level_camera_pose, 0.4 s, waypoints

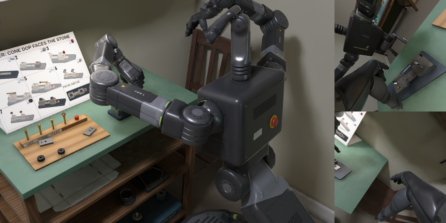R 144 557 1433, 0 100 0, -72 0 69, 96, tips 15 -12 123, 21 106 124, 4 106 125, -13 107 122, -28 104 102. L -120 729 1256, 25 93 26, -71 0 70, 72, tips 15 12 123, 15 -105 124, 6 -44 75, -10 -40 66, -21 -39 60. Camera 810, 1 55 83, 100 -2 0
R536639608500600500428500569096t500500500i500500500m500500500r500500500l500500500 L470682564525593526429500570072t500500500i500500500m500500500r500500500l500500500

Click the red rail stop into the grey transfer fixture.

L462682559513594532407500537044t500479501i500517502m500500501
